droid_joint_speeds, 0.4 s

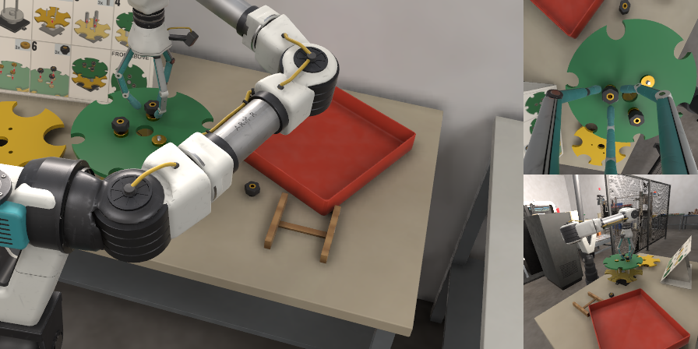R joints 103 38 -86 95 -82 99 80, 524 -101 203, 0 1 -100, -93 37 0, 43, tips 0 -28 199, 24 14 200, -25 14 199. Torso joints 297. Base. Camera -632 -438 1140, 73 6 -68, 14 -99 7

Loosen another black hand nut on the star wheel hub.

[0.04, 0.00, -0.05, 0.01, 0.01, -0.04, 2.05, 0.85, 0.000, 0.027, 0.000, -0.011, -0.008, 0.000, 0.023, -0.013, 0.000, 0.000, 0.000, 0.000, 0.000]
